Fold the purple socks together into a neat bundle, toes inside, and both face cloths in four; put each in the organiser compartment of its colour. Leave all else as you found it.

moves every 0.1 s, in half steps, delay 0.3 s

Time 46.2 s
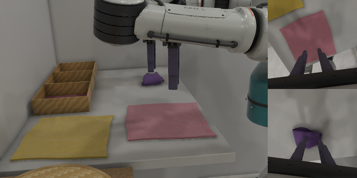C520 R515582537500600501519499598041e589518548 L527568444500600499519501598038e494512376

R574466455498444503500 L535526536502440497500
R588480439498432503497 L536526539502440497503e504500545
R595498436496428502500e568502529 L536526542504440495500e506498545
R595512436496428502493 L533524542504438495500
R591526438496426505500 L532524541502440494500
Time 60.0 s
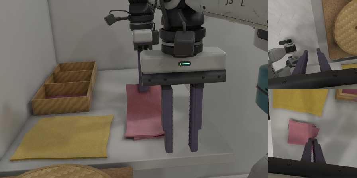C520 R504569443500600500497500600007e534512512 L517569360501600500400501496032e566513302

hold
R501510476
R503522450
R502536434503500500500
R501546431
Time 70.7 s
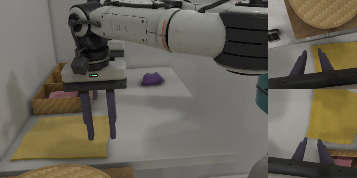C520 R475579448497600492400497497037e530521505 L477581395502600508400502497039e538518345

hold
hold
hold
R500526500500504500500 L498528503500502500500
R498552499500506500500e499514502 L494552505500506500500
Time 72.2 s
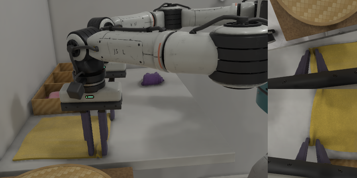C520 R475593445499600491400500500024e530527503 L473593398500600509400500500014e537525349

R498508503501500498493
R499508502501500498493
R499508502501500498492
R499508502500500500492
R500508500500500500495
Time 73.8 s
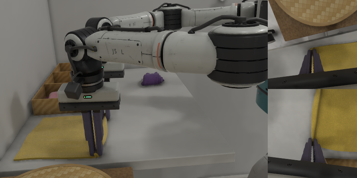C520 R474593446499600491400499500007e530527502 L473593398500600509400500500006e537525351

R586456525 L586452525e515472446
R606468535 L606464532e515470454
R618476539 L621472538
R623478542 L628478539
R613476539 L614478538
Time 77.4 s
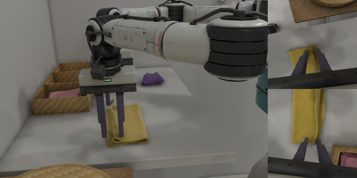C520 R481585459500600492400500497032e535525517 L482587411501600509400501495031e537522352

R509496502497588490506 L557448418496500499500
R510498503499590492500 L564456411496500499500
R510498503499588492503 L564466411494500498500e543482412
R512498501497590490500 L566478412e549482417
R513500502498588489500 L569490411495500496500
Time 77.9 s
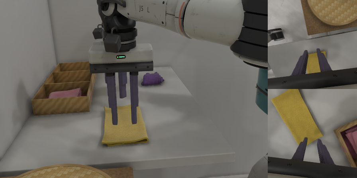C520 R483581460500599490420506560036e536522519 L493571394499600507400500495031e542514335

R513502502500576490500 L570502410495500496500
R510500500500558493500 L566508412495500496500
R506500499498532496500 L554510428495500496500
R503500500498510499504 L536508449
L518504473
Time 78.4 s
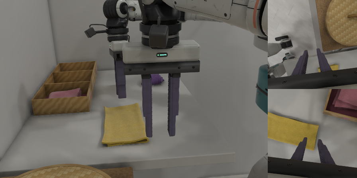C520 R487581461501599489486511598039e538522522 L511568369500600503400500495031e557511311

L507502490498500499500
R500500500500500500497
hold
hold
R498500499500500500507
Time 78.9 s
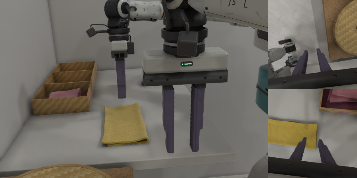C520 R487581461501599488496512599043e538522523 L518569360500600501400500495031e566514302

hold
R500500500
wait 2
R494530501500494500500
R488558499500490500500
R491560498500492500500
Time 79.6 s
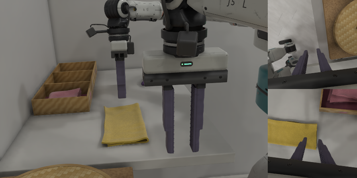C520 R487581460501599488496512599040e538522523 L518569360501600500400501495031e566513302

R495544496500496500487
R500524497 L500500500
R500508497500500500474
R501508496e500492500
R501508498502502501493e500494500
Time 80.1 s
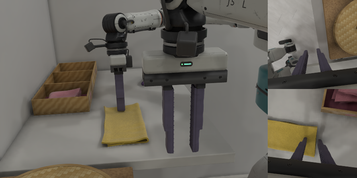C520 R485592460502599488490512599040e537527521 L518569360501600500400501495031e566513302

R501508496502500501493
R502508497501500498500
R501508496
R502508494
hold
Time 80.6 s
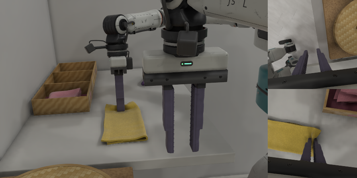C520 R485592459501599488490512599008e537526521 L518569360501600500400501495031e566513302

hold
hold
R504484491503500500500
R504458481506500499500
R504438465507500500500
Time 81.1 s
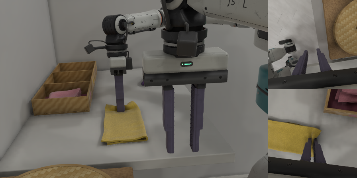C520 R485592458501599488491512599008e537526520 L518569360501600500400501495031e566513302

R503428452509500502500
R506430442512500501500
R509438434512500501500
R506454442509500502500
R503468460504500501500
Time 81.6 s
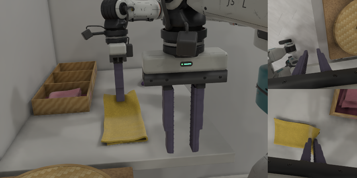C520 R486580451501600493490507599008e533520513 L518569360501600500400501495031e566513302

R500482480503500500500
R500494493
hold
hold
hold
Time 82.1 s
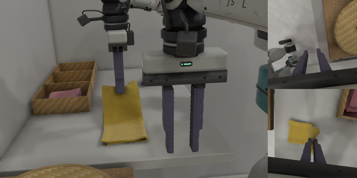C520 R488569438500600500490500600008e530513499 L518569360501600500400501495031e566513302

hold
R501512476
R500524450
R503538430
R505548424500502500500
R505552436
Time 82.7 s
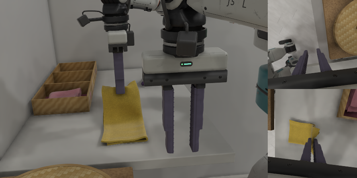C520 R488569437500600500490500600008e529513497 L518569360501600500400501495031e566513302

R504550455499500502528
R502548467499500502500
R504542475
R501524486
hold
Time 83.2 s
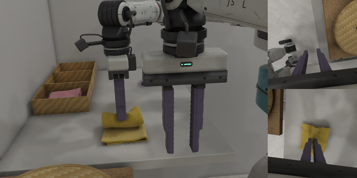C520 R489581420501600501491499600008e527519483 L518569360501600500400501495031e566513302

hold
hold
hold
R499472502
R500448507498500499506
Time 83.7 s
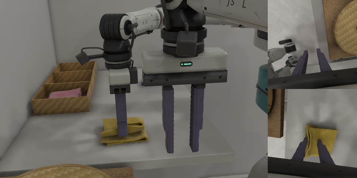C520 R489588415500600500491500600036e527522480 L518569360501600500400501495031e566513302

R500454540491500498500
R499472572483500500510
R500488580481500498500
R504498565485500496500
R504500535
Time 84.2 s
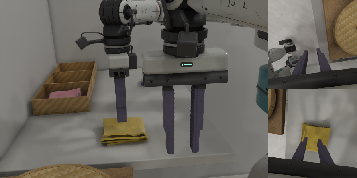C520 R489579421500600496491504600040e527519485 L518569360501600501400501495031e566513302

R502500511498500499500
hold
hold
R498532496
R499560492
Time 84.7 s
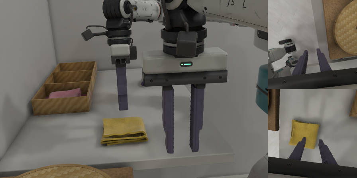C520 R489578433501599486491514599046e530521504 L518569360501600501400501495031e566513302

R500562493
R501546496500500500484
R500526497
R500510497500500500469
hold
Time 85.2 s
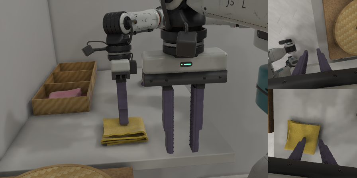C520 R489589431502599487491514599046e530525503 L518569360501600500400501495031e566513302

R501502496500500500460
R500504497502500501490
R500508500502500501495
R500508497500500500495
R500506497501500498495
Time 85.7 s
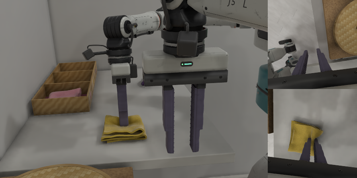C520 R489591430502599486491514599011e530527503 L518569360501600500400501495031e566513302

hold
hold
hold
hold
hold
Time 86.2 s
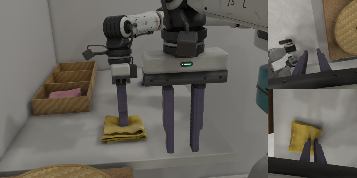C520 R489591430502599487491514599011e529527502 L518569360501600500400501495031e566513302

R500472503504496501500
R501436506509490502500
R499406514513486502500
R499392522515482504500
R498402523513484502500
R498426523512488501500
R498460513
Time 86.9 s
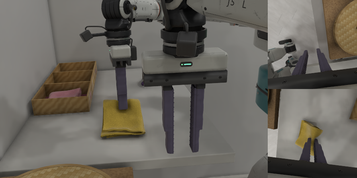C520 R489575432501600494483506598011e529520500 L518569360501600500400501495031e566513302

hold
R500500500501498498500
hold
hold
hold
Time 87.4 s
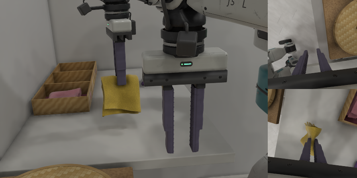C520 R489562436500600500476500597011e530510497 L518569360501600500400501495031e566513302

R492500531502486504500
R482500564502472507500
R475502591503458510500
R471504608506450509500
R470504617507448510500
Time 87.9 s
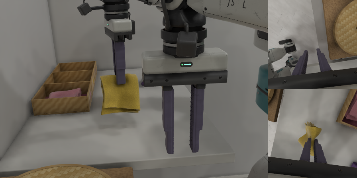C520 R487562440498600501469499595011e530510499 L518569360501600501400501495031e566513302

R471504618507446510500
R471504618510444510500e542504574
R469504619512446511500e543504567
R470504620513446510500e543506560 L500500500
R472504621513446510500
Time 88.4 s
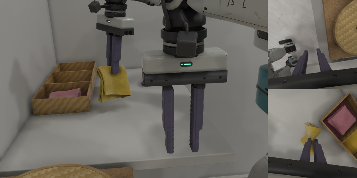C520 R479563471488599502430490570011e538513520 L518569360501600501400501495031e566513302

R471502623514446511500
R469504619516448509500
R460508607517450510500
R446510589516454512500
R430510553512472514500
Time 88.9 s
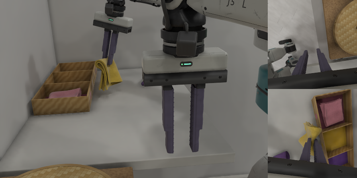C520 R471564505476597505406476526011e550515537 L518569360501600501400501495031e566513302

R418512516508490516500
R414516498506498515500
R419524492505498514500
R424530491504498515500
R432536491504500515500
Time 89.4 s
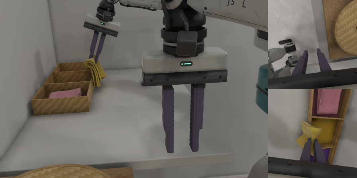C520 R453567521465593507407465498011e550517537 L518569360501600500400501495031e566513302

R437538491504500515500
R441540488502500514500
R447538490501500516500
R452538491502500517529
R456540492504500515500
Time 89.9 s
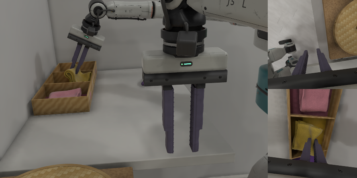C520 R435577520454588510411454496011e540522525 L518569360501600500400501495031e566513302

R461536496502500514500
R477520498
R494508498
hold
hold
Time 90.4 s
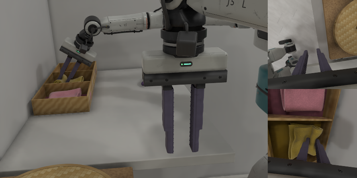C520 R423586518444582511417444496032e535528517 L518569360501600500400501495031e566513302

hold
hold
R511486498
R522458494500500497505
R532438491498502496500
R543430490496502492514
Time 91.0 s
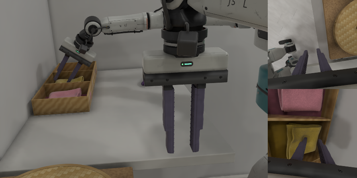C520 R422585518443581511418443496039e535529517 L518569360501600501400501495031e566513302

R566430489495504486500
R590430490493506480510
R609446501491506476500e541464548
R620466513491506476509e552474557
R627482520491508476500
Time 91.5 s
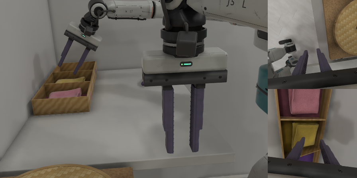C520 R431572516447584511416446497054e541521527 L518569360501600501400501495031e566513302

R628490523492508477509
R628498526492506477500
R627510527494506475512
R627522527493508472500
R625532526492508471510
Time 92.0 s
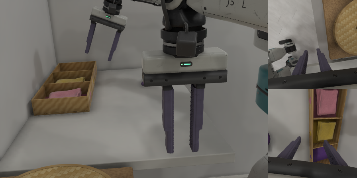C520 R462561519465593507407464507081e556515542 L518569360501600501400501495031e566513302

R620540527493508472500
R609546524494508475505
R591540518496506479500
R569528511496504485500
R538514503497502490500
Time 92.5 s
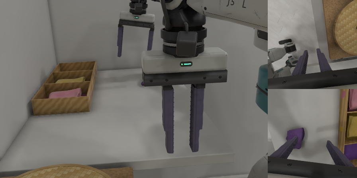C520 R499567527488599503402488516103e574520554 L518569360501600501400501495031e566513302

R512506501
hold
hold
R503526502
R506554505
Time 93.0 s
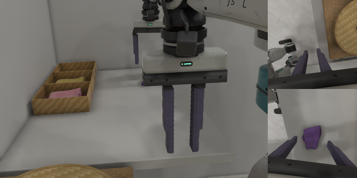C520 R514573530499600500402499519108e583522557 L518569360501600501400501495031e566513302

R505562504
R502558501
R500554500
R500546500500500500472
R500530500
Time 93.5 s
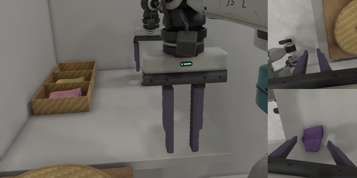C520 R515583531500600500402500519108e585523557 L518569360501600500400501495031e566513302

R497512500500500500460
R497502500500500500460
R500498500500500500460
R500498500500500500490
R500500500500500500490
